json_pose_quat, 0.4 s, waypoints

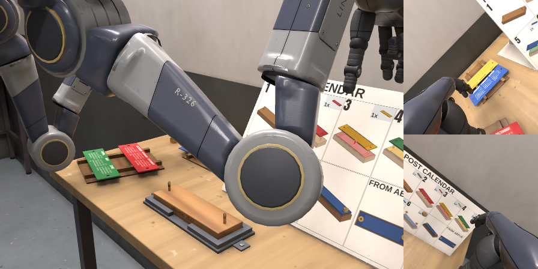R 411 -427 323, 0 0 -100, 100 0 0, 96, tips 15 -12 123, 24 105 124, 6 106 125, -10 40 66, -22 39 60. L 430 135 148, 0 0 -100, -98 19 0, 74, tips 15 -2 125, 24 -91 126, 6 -91 125, -10 -40 66, -22 -39 60. Base. Camera -132 -714 441, 60 73 -33, 77 -63 -1
{"right": {"position": [0.411, -0.427, 0.323], "rotation": [0.002, -0.707, -0.707, 0.000], "gripper": 0.096, "thumb": [0.015, -0.012, 0.123], "index": [0.024, 0.105, 0.124], "middle": [0.006, 0.106, 0.125], "ring": [-0.010, 0.040, 0.066], "little": [-0.022, 0.039, 0.060]}, "left": {"position": [0.430, 0.135, 0.148], "rotation": [0.002, -0.635, 0.772, -0.001], "gripper": 0.074, "thumb": [0.015, -0.002, 0.125], "index": [0.024, -0.091, 0.126], "middle": [0.006, -0.091, 0.125], "ring": [-0.010, -0.040, 0.066], "little": [-0.022, -0.039, 0.060]}, "base": [0.000, 0.000, 0.000]}

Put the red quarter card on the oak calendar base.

{"right": {"rotation": [0.001, -0.707, -0.707, 0.000], "middle": [0.005, 0.106, 0.125], "little": [-0.021, 0.039, 0.060]}, "left": {"position": [0.383, 0.193, 0.054], "rotation": [-0.002, -0.612, 0.791, -0.001], "middle": [0.006, -0.092, 0.125], "little": [-0.021, -0.039, 0.060]}}
